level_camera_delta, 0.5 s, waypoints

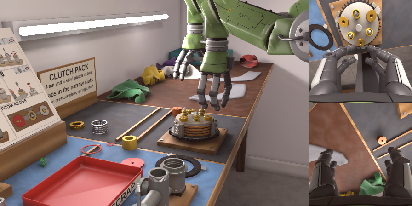R 144 250 1172, 0 100 0, -81 0 -59, 126, tips 18 -74 147, 18 74 146, -18 74 146, -18 -74 147. L 166 269 861, 0 100 0, 58 0 81, 27, tips 18 23 146, 18 -20 145, -18 -20 145, -18 20 145. Base. Camera 391, 0 29 96, 100 1 0

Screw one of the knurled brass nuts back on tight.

R500500500t500500500i500500500m500499501r500500500 L500537501501501500492t500495501i500503501m500504501r500496501
